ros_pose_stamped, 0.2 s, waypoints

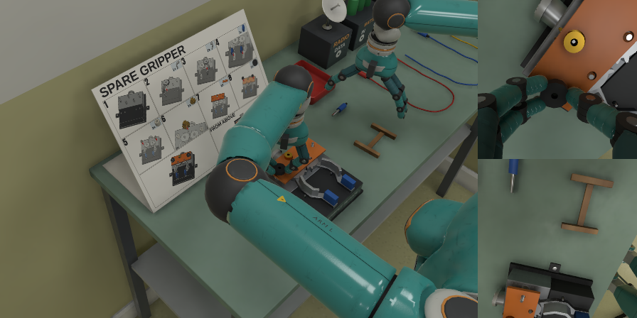R 471 -273 138, 0 0 -100, -95 -31 0, 126, tips 0 -90 136, 12 89 137, -12 89 138. L 497 -17 83, 0 0 -100, -82 -57 0, 17, tips 0 17 145, 12 -17 146, -12 -18 147. Base. Camera 79 566 915, 45 -48 -75, -71 -71 3
right_pose: {position: {x: 0.4715, y: -0.2728, z: 0.1377}, orientation: {x: -0.809, y: 0.588, z: 0.001, w: 0.002}}
right_gripper: {position: 0.1261}
right_thumb: {thumb_x: 0.0000, thumb_y: -0.0899, thumb_z: 0.1362}
right_index: {index_x: 0.0115, index_y: 0.0888, index_z: 0.1374}
right_middle: {middle_x: -0.0115, middle_y: 0.0890, middle_z: 0.1375}
left_pose: {position: {x: 0.4972, y: -0.0173, z: 0.0829}, orientation: {x: 0.887, y: -0.461, z: 0.001, w: 0.000}}
left_gripper: {position: 0.0172}
left_thumb: {thumb_x: 0.0000, thumb_y: 0.0166, thumb_z: 0.1454}
left_index: {index_x: 0.0115, index_y: -0.0173, index_z: 0.1460}
left_middle: {middle_x: -0.0115, middle_y: -0.0182, middle_z: 0.1466}
base: {forward: 0.0000, left: 0.0000, turn_left: 0.000}

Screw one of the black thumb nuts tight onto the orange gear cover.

right_pose: {position: {x: 0.4714, y: -0.2727, z: 0.1379}, orientation: {x: -0.809, y: 0.588, z: 0.001, w: 0.002}}
right_thumb: {thumb_x: 0.0000, thumb_y: -0.0898, thumb_z: 0.1362}
right_index: {index_x: 0.0115, index_y: 0.0887, index_z: 0.1375}
right_middle: {middle_x: -0.0115, middle_y: 0.0890, middle_z: 0.1376}
left_pose: {position: {x: 0.4972, y: -0.0153, z: 0.0829}, orientation: {x: 0.749, y: -0.662, z: 0.001, w: 0.001}}
left_gripper: {position: 0.0022}
left_thumb: {thumb_x: 0.0000, thumb_y: 0.0028, thumb_z: 0.1396}
left_index: {index_x: 0.0115, index_y: -0.0092, index_z: 0.1431}
left_middle: {middle_x: -0.0115, middle_y: -0.0066, middle_z: 0.1427}
base: {forward: 0.0001, left: -0.0001, turn_left: 0.000}
